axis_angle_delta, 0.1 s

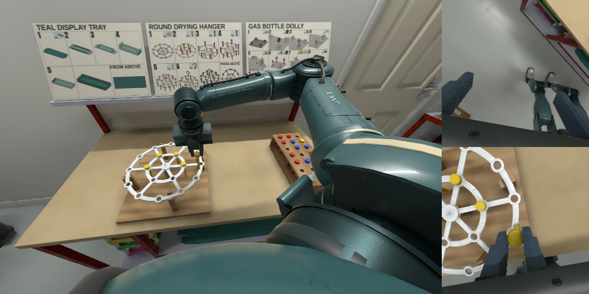R 447 -213 1045, 18 -11 -98, -51 -86 1, 20. L 406 398 1161, 0 0 -100, 0 -100 0, 110. Base. Head -37 42. Camera 96 -51 1407, 59 -45 -67, -61 -79 0

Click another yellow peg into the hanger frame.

right position: 2.2 5.1 0.2; rotation: 0.75 -0.58 0.31 0.4; gripper: 0.0
left position: 0.0 0.0 0.0
base: 0.0 0.0 0.0
head: 0.1 0.0
